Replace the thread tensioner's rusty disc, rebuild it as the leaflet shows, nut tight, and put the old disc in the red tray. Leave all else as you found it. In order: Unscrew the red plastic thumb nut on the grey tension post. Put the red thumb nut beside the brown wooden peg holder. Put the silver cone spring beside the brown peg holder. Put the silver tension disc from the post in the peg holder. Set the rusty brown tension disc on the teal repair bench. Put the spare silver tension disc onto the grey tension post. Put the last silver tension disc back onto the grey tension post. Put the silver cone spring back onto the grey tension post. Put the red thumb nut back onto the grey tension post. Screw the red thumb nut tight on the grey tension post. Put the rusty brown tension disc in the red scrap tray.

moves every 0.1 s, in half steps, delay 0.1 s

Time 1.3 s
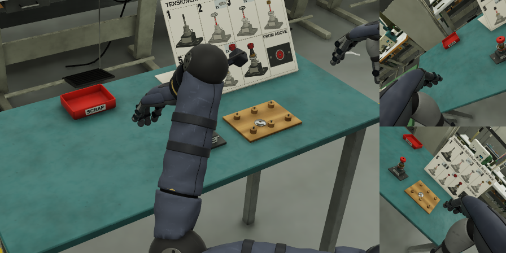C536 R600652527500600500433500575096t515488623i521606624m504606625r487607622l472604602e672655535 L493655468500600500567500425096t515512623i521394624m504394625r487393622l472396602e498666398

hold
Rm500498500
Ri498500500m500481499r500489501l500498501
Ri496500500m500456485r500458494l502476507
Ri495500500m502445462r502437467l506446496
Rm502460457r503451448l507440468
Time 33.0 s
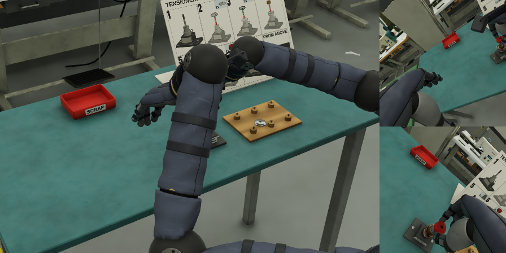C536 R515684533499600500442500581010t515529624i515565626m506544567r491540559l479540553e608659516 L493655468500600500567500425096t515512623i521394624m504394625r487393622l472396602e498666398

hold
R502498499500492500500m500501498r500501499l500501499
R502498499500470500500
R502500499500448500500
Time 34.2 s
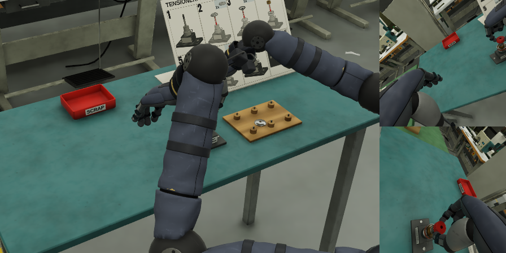C536 R515684534500600500400500504011t516529624i515564626m506545563r490542556l478542551e613663519 L493655468500600500567500425096t515512623i521394624m504394625r487393622l472396602e498666398

R500498500500490500500
hold
hold
hold
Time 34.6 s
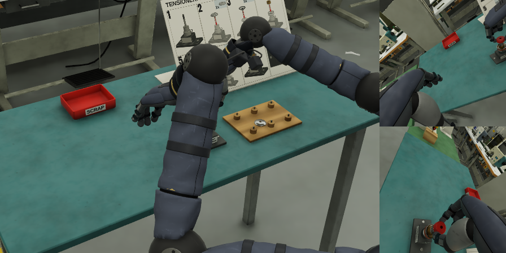C536 R515684534500600500400500490011t516529624i515564626m506545563r490542556l478542551e611662518 L493655468500600500567500425096t515512623i521394624m504394625r487393622l472396602e498666398

Rt499513497r500501500
hold
R500496500
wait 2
R500496500
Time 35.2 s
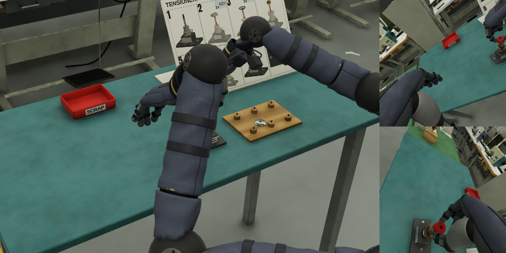C536 R515684534500600500400500490011t516528625i515564626m506545563r490543556l478542551e611662518 L493655468500600500567500425096t515512623i521394624m504394625r487393622l472396602e498666398

R500494500
hold
R500500500
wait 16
R500500500t500507498i501493498
Rt500499500i500499500
Rt500499500i500502500
Rt500498500i500503500
Rt500497500i500504500
Rt500497500
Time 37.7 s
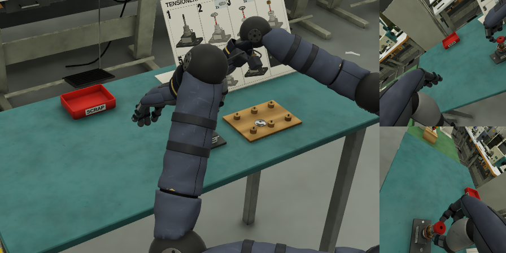C536 R515684534500600500400500490015t516526625i515567626m506545563r490543556l478542551e611662518 L493655468500600500567500425096t515512623i521394624m504394625r487393622l472396602e498666398

Ri500502500m500499502r500499502l500499501
Rt499500500m500499506r500497503l500499503
Rm500498507r500498506l500499503
Rm500500506r500499505l501499505
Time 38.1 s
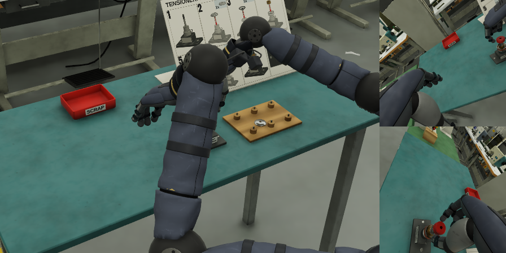C536 R515684534500600500400500490018t515524625i515569626m506543567r490541559l478540553e611662518 L493655468500600500567500425096t515512623i521394624m504394625r487393622l472396602e498666398

Rm500500505r500499504
Rm500501504r500499503l500500503
Rr500500502l500500502
Rr500500502l500500502
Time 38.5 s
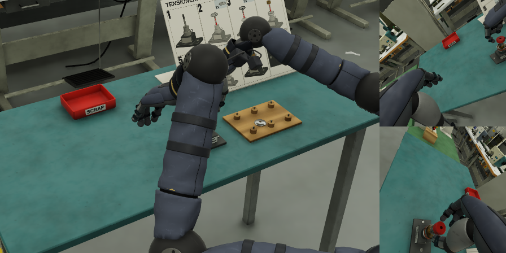C536 R515684534500600500400500490018t515524625i515570626m507543573r490540564l478540558e611662518 L493655468500600500567500425096t515512623i521394624m504394625r487393622l472396602e498666398

R500500500500514500500
R500500500500538500500r500500501
R503500500500556500500m500500501l500499501
R502498499500560500500
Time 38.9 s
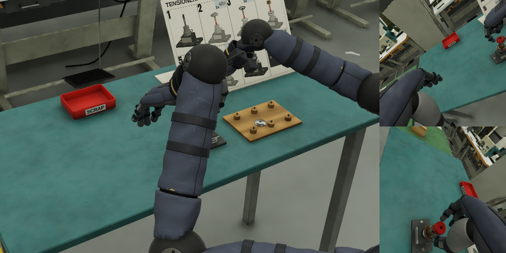C536 R515684534500600500400500509018t515524625i515570626m507543574r490540566l479540559e612663519 L493655468500600500567500425096t515512623i521394624m504394625r487393622l472396602e498666398

R500498500500560500500
R499498498500562500500
R499500498500562500500
R500500500500560500500
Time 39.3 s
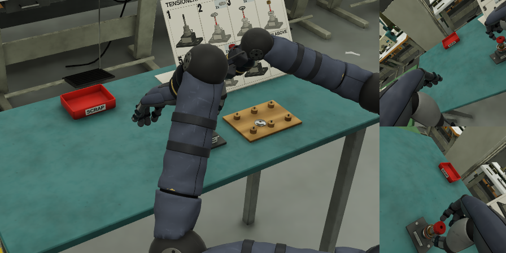C536 R515684533500600500415500553018t515524625i515570626m507543574r490540566l478539560e613663520 L493655468500600500567500425096t515512623i521394624m504394625r487393622l472396602e498666398

R500500500500560500500
R500500500500548500500
R499498498500522500500
hold
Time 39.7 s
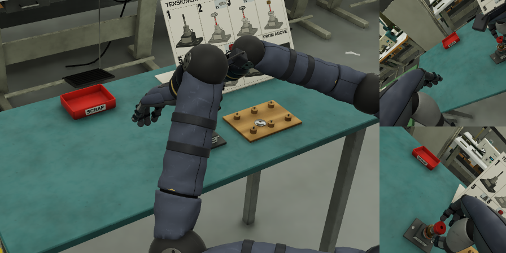C536 R515684533499600500441500581018t515524625i515570626m507543574r490540566l478539560e608661516 L493655468500600500567500425096t515512623i521394624m504394625r487393622l472396602e498666398

R501500502502500499500
hold
hold
hold
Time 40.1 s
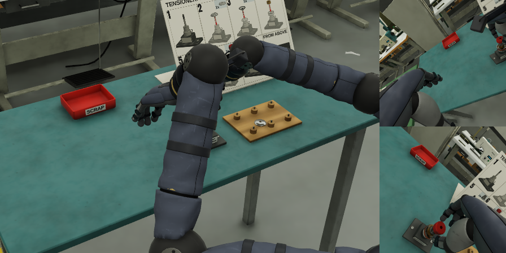C536 R515684534500600500442500581018t515524625i515570626m507543574r490540566l478539560e607660515 L493655468500600500567500425096t515512623i521394624m504394625r487393622l472396602e498666398

R502500499
hold
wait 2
Rt500507500i500494500
hold
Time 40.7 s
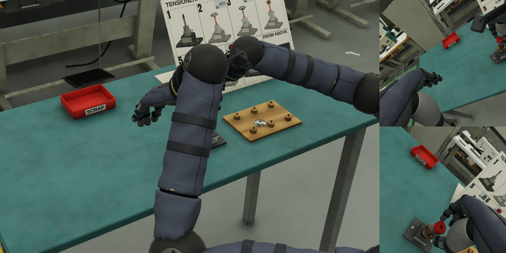C536 R515684534500600500442500581017t515524625i515569626m507543574r490540566l478539560e607660515 L493655468500600500567500425096t515512623i521394624m504394625r487393622l472396602e498666398

Rt500506500i500493500
Rt500503499i500496499
Rt500508497i501491497m500500499r500501499l501501499
Rt501513496i502487496m500500497r500500497l501500497
Rt501514496i502486496l501500497
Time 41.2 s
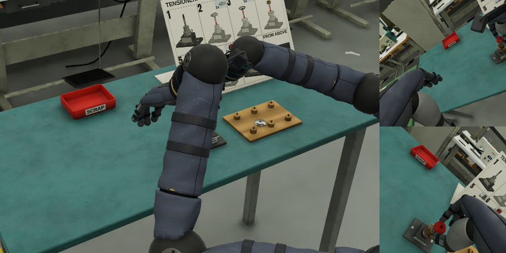C536 R515684534500600500442500581011t515528624i515565626m507544574r490540565l479539559e607660515 L493655468500600500567500425096t515512623i521394624m504394625r487393622l472396602e498666398

Rm500500497r500500497l501500497
Rm500500497r500500497l501500497
Rm500500497r500500497
Rm500500497r500500497l500500498
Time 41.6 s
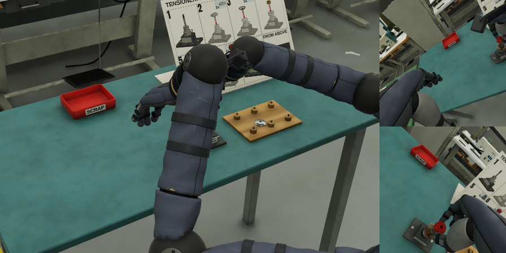C536 R515684534500600500442500581010t515529624i515564626m507544570r491540561l480539555e607660515 L493655468500600500567500425096t515512623i521394624m504394625r487393622l472396602e498666398

hold
Rm500500497r499501497l500500498
hold
Rm500500497l500501498
hold
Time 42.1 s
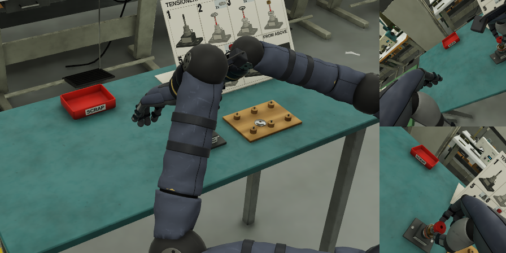C536 R515684534500600500442500581011t515529624i515564626m507544565r490540557l479540552e607660515 L493655468500600500567500425096t515512623i521394624m504394625r487393622l472396602e498666398

Rm500501498r500501499l500501499
hold
R500498500500496500500
R500498500500474500500m500500499r500502499l500501499
R500500500500452500500
R502498499498442501500
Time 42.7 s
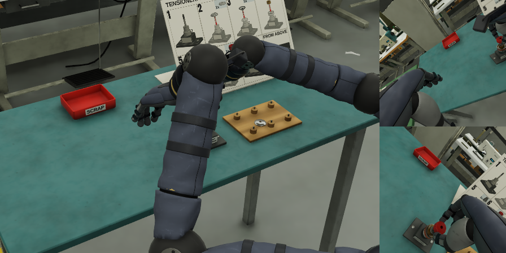C536 R515684534500600500435500576011t515529624i515564626m507545563r490542556l478541551e608661516 L493655468500600500567500425096t515512623i521394624m504394625r487393622l472396602e498666398

R500498500498438501500
R500500500500438500500
R502498499500440500500
R500498500500440500500
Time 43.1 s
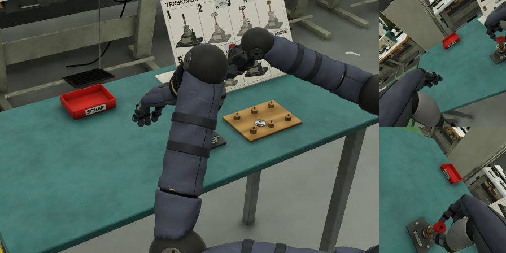C536 R515684534500600500408500540011t515529624i515564626m507545563r490543556l478541551e613664520 L493655468500600500566500425096t515512623i521394624m504394625r487393622l472396602e498666398

R500500500500438500500
R500498500500442500500
R500498500500464500500
hold
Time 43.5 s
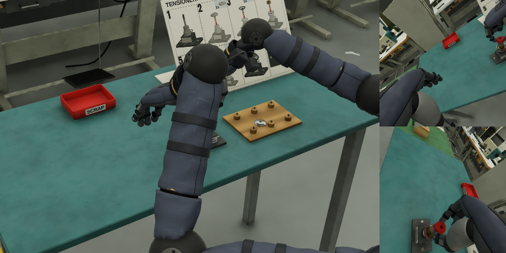C536 R515684534500600500400500496011t515529624i515564626m507545563r490543556l478541551e611663518 L493655468500600500567500425096t515512623i521394624m504394625r487393622l472396602e498666398

hold
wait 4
R500496500
hold
R500494500
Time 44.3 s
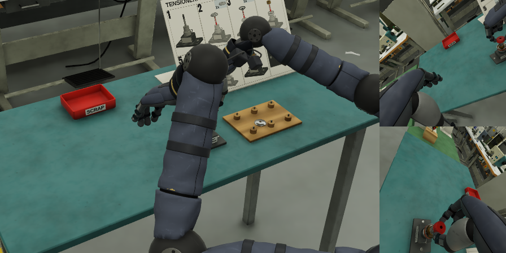C536 R515684534500600500400500490011t516529624i515564626m507545563r490543556l478541551e610662518 L493655468500600500567500425096t515512623i521394624m504394625r487393622l472396602e498666398

hold
R500500500
R502500499
hold
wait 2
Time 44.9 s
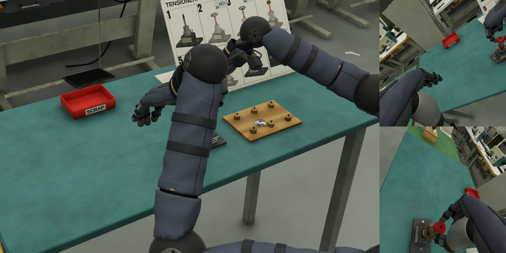C536 R516684534500600500400500490012t515528625i515565626m507545563r490543556l478541551e610663518 L493655468500600500567500425096t515512623i521394624m504394625r487393622l472396602e498666398

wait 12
Rt500508498i501493498
Rt500501500i500499500
Rt500499500i500501500
Rt500497500i500502500
Rt500496500i500503500
Ri500503500
Rm500499503r500499502l500499501
Rm500499506r500497503l501498505
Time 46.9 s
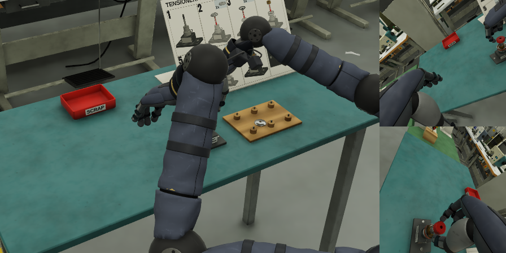C536 R516684534500600500400500490018t515524625i515569626m507545563r490543556l478541551e610663518 L493655468500600500567500425096t515512623i521394624m504394625r487393622l472396602e498666398

Rt500501500m499500507r500498506l500499504
Rm499500506r500499504l500499503
Rm500500505l500499504
Rm500499503r500500502l501499504
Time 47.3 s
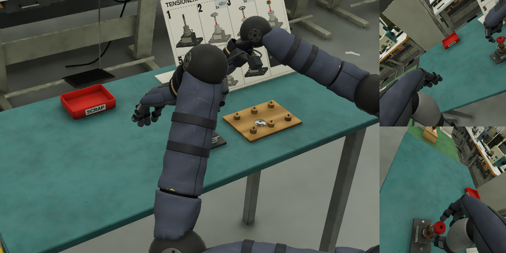C536 R516684534500600500400500490017t515525625i515570626m506543571r490540561l478539555e610663518 L493655468500600500567500425096t515512623i521394624m504394625r487393622l472396602e498666398

Rm500500502
Rm500500502r500500502
Rr500500502l500500501
R500500500500512500500r500500502
R500500500500536500500r500500502
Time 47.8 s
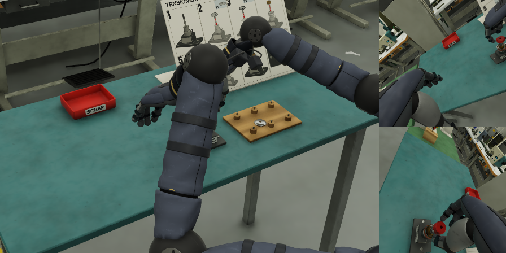C536 R516684534500600500400500490017t515525625i515570626m507543574r490540564l479539559e610663518 L493655468500600500567500425096t515512623i521394624m504394625r487393622l472396602e498666398

R500500500500554500500
R501500502500560500500
R502500499500560500500
R502500499500562500500
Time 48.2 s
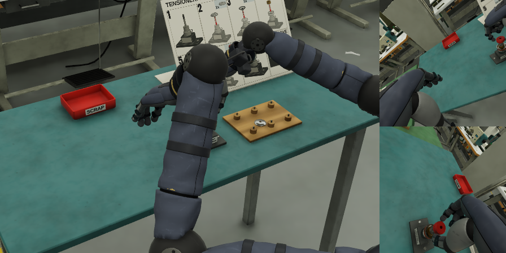C536 R515684534500600500403500525017t515525625i515570626m507543574r490540566l478539559e613664520 L493655468500600500567500425096t515512623i521394624m504394625r487393622l472396602e498666398

R500500500500562500500
R497500500500560500500
R499498498500560500500
R500498500500550500500
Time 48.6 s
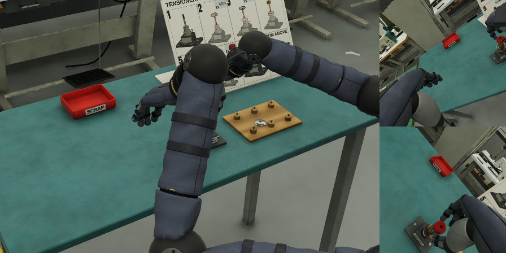C536 R515684534500600500425500566017t515525625i515570626m507543574r490540566l478539559e610663518 L493655468500600500567500425096t515512623i521394624m504394625r487393622l472396602e498666398

R500500500502526499500
hold
R500500500
hold
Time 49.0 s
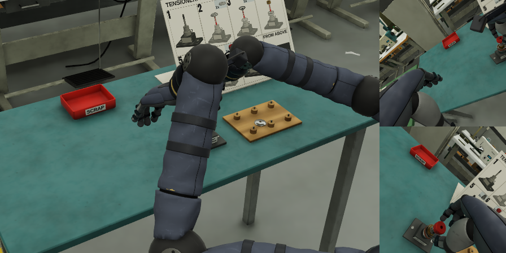C536 R515684534500600500442500582017t515525625i515570626m507543574r490540566l478539559e607662515 L493655468500600500567500425096t515512623i521394624m504394625r487393622l472396602e498666398

hold
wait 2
Rt499506500i500493500
hold
Rt500506500i501492500
